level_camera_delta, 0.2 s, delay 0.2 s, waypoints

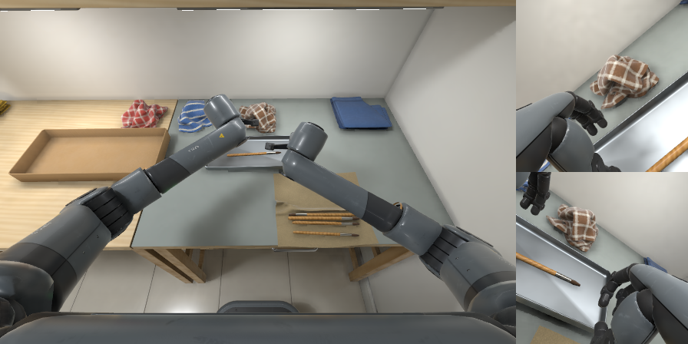R 116 561 458, 0 100 0, 17 0 99, 9, tips 17 29 107, 26 64 109, 6 44 75, -13 40 67. L -79 563 561, 0 100 1, 0 1 -100, 56, tips 17 -11 124, 27 -84 125, 6 -84 124, -13 -40 67. Base. Head 0 54. Camera 629, 0 81 58, 100 0 0

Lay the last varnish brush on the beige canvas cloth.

R467503521500499500499t500500500i500500499m500500499r500500499 L407486453500500500480t500489500i499511500m500510500r500499500 B500500500
